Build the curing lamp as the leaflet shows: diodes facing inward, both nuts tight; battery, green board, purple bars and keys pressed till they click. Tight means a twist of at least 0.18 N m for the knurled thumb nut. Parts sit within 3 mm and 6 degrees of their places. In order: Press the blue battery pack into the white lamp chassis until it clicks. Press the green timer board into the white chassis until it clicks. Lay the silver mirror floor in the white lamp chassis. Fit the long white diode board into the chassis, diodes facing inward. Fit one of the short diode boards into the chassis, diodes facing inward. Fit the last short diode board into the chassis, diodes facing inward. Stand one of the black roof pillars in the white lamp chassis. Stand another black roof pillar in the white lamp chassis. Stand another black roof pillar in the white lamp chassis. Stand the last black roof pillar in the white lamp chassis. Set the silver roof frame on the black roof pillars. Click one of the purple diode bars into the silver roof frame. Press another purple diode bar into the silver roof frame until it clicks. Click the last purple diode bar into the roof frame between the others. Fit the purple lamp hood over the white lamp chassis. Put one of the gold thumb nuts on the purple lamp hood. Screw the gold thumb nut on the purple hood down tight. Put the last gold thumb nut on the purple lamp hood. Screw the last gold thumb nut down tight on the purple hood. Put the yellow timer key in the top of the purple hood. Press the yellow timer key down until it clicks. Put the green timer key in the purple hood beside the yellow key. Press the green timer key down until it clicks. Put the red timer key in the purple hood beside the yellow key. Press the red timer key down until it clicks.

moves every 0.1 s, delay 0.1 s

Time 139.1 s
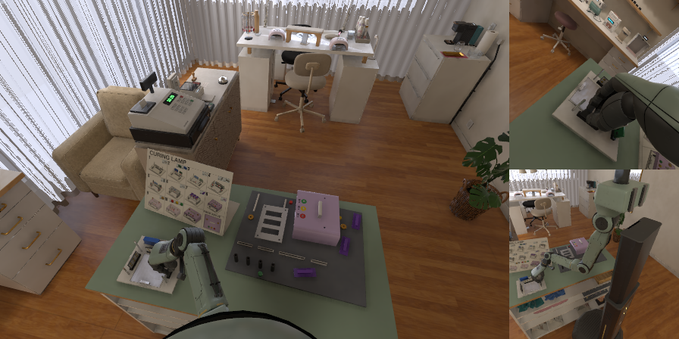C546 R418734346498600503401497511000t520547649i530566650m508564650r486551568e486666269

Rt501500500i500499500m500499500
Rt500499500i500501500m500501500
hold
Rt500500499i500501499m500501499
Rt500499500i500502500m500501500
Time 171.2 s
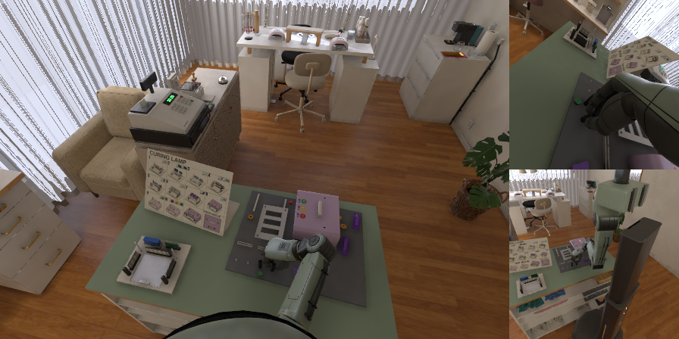C546 R518734350495600503411494545010t519538649i531567650m508568650r487548580e510667264

R500492500m500495500
R500491500t500506499i500497499m500499499
R500491499t501511497i499495498m500499498r500500497
R500491500t501513496i499495498m500498497r500500496
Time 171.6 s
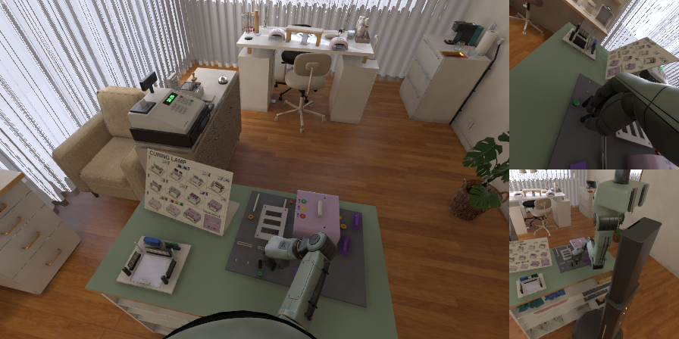C546 R518730349495600503411494545008t520539649i531566650m508566650r487548580e509667264

R500494500m499496498
Rt500511497i499494498m499494498r500500496
hold
Rm500494497r500500497
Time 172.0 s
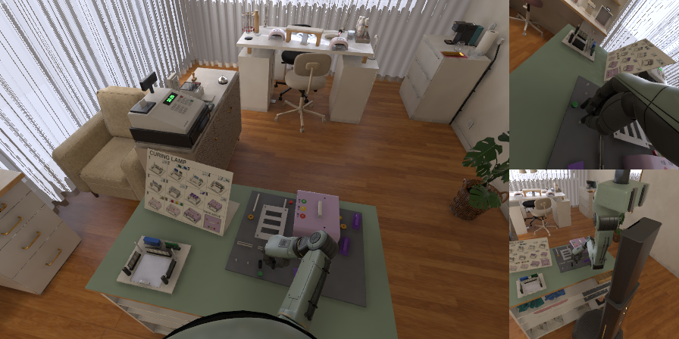C546 R518728349495600503411494545005t520542648i531566650m508567650r487548575e509667263

Rr500501497
hold
R500499500r500501497
R500494500
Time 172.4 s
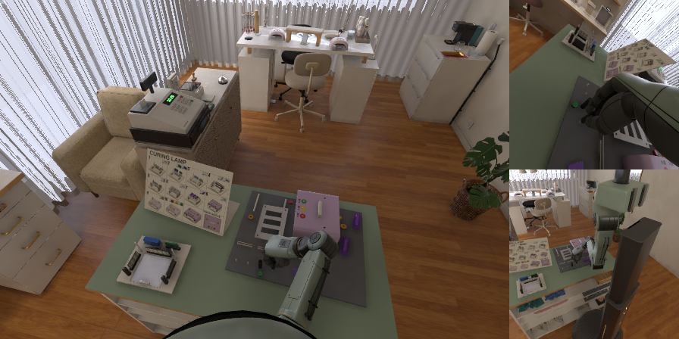C546 R518728349495600503411494545005t520542648i531565649m508567649r487549571e509667263

R498487500r500501497
R492480501
R484473502
R470470503t500512496r500502499
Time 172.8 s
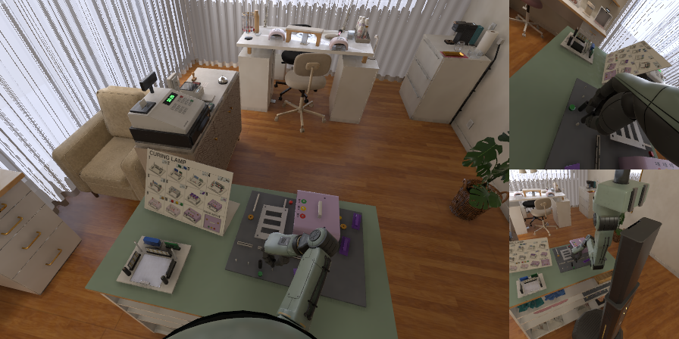C546 R515721350495600503411494545005t520542648i531565649m508567649r487550568e508667262

R458471504t500513496i499494498m500493497
R448474506t501515495i498493497
R442477507t501516495m499492496
R438481507i498492497m499491496
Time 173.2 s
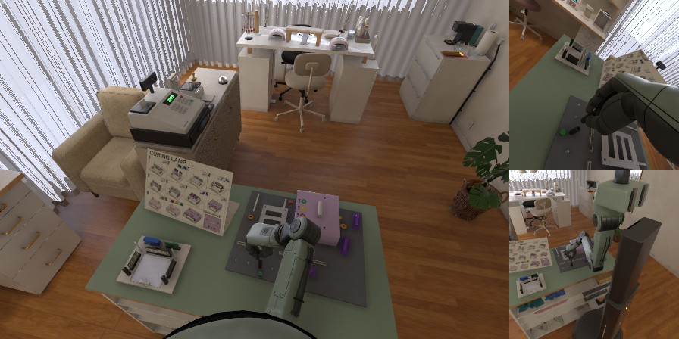C546 R496709352496600503411495545005t520542648i531565649m508567649r487552567e503668260

R437485507501500500500
R437488507
R437490507
R436493508
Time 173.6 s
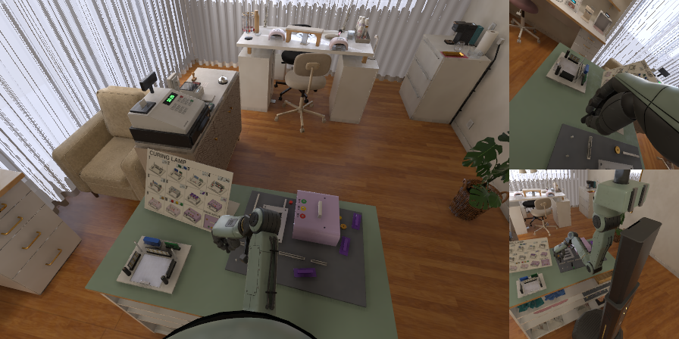C546 R468702355497600503411496545004t520542648i531565649m508566649r487552567e498668261

R436495508
R437498507
R439500507501500501500
R446504506
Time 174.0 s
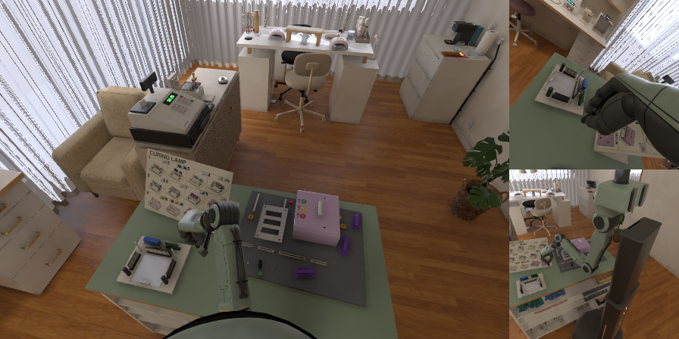C546 R441701358497600503411496545004t520542648i531565649m508566649r487552567e491667267

R454507505
R465512504
R476515503501499501500
R488514502
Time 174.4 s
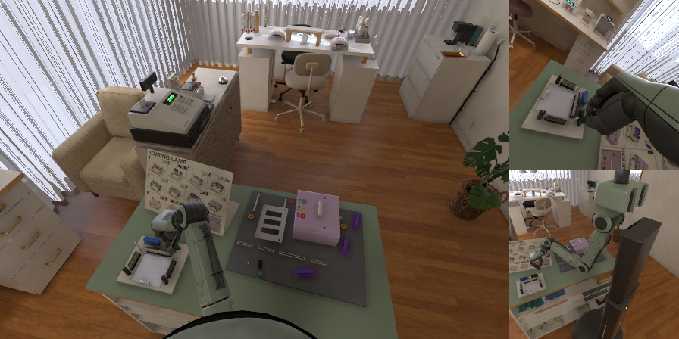C546 R422705359497600503411496545004t520542648i531565649m508566649r487552567e486665271

R497512502
R500507500t499513496i498494498m500492497
Rt499510497i499495498m500494497
hold
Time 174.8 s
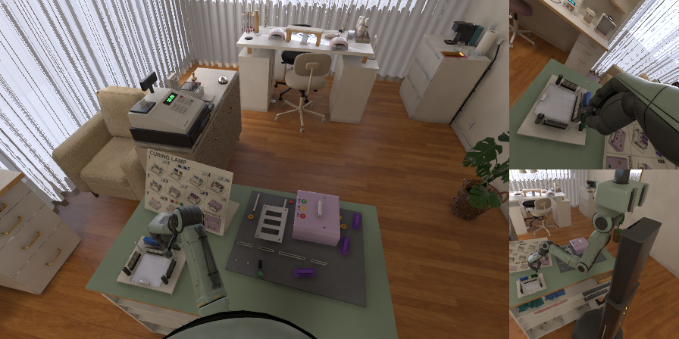C546 R420709360496600504410495544005t520542648i530565650m508567650r487552567e486665271

hold
R500502500
hold
R501503500
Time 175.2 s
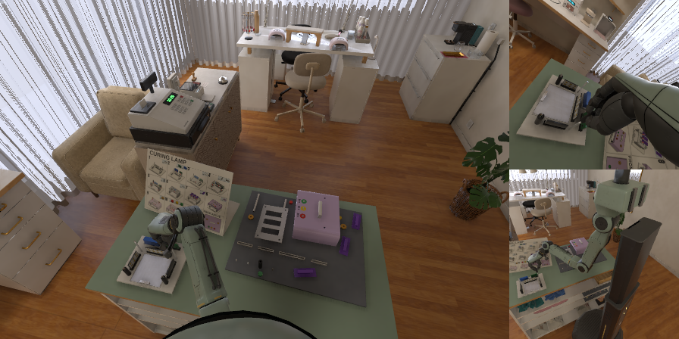C546 R420709360496600504410495544005t519542648i531564649m508567649r487552567e486665271

R501503500
R500503500
R500503501
R500503500
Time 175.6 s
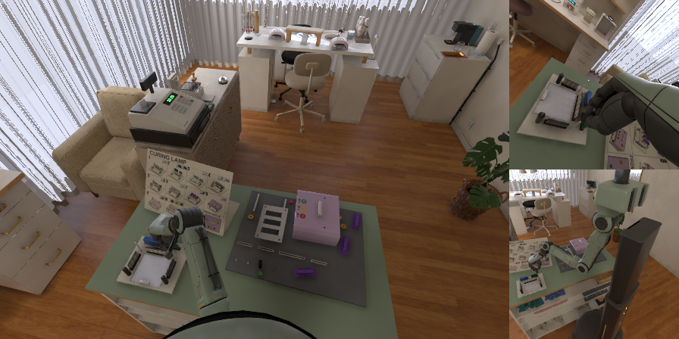C546 R420710360496600504410495544005t519542648i531564649m508567649r487552567e486665271

R500503500
hold
hold
hold
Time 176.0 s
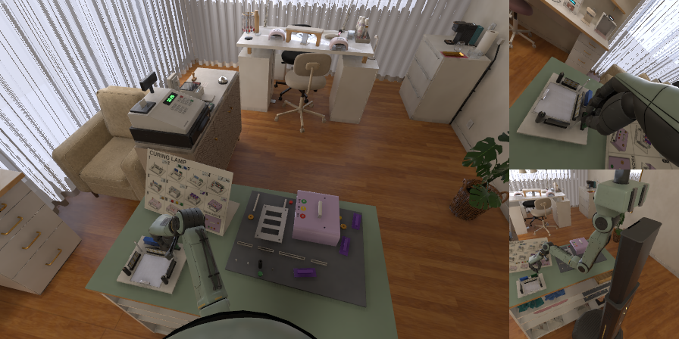C546 R420711360496600504410495544005t519542648i531564649m508567649r487552567e486665270

R500503500499501499500
R500506500499501498500
R500511500
R500516500
R500521500
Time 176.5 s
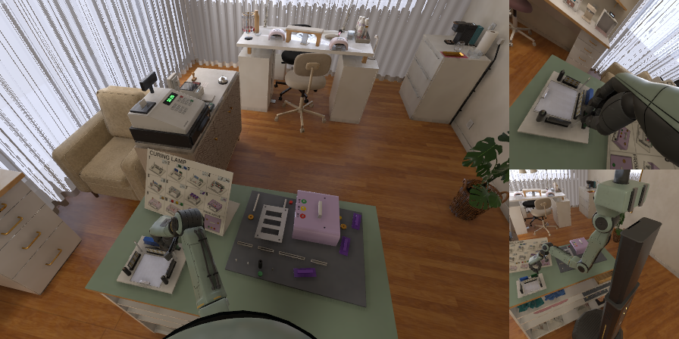C546 R420715360498600503411497545005t519542648i531564649m508567649r487552567e486665271

R500523500
R500523500
R500522500t500511497m499493497
R500519500
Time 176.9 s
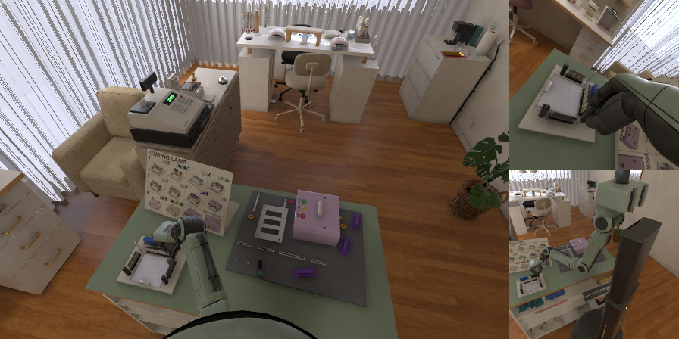C546 R420725360498600503411497545005t519542648i531564649m508567649r487552567e486665271

R500515500
R500510500
R500507500
R501505500
